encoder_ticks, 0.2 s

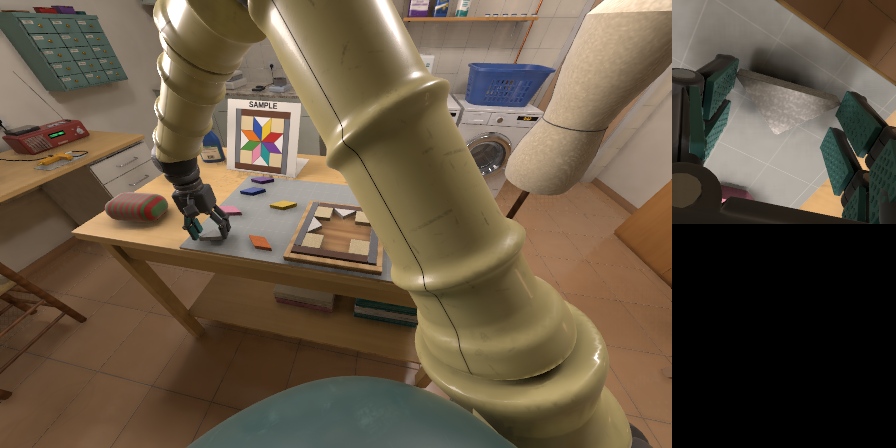R joints 141 -13 27 92 -10 -48 53, 726 129 901, 0 1 -100, 31 95 0, 73. Torso joints 505. Base. Head -22 41. Camera 129 -32 1361, 70 -28 -66, -38 -93 0
3655,1903,2356,3096,1939,1497,2653,73,505,0,0,2048,1795,2518

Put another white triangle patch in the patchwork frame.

3679,1925,2366,3107,1930,1476,2621,69,505,0,0,2048,1796,2518
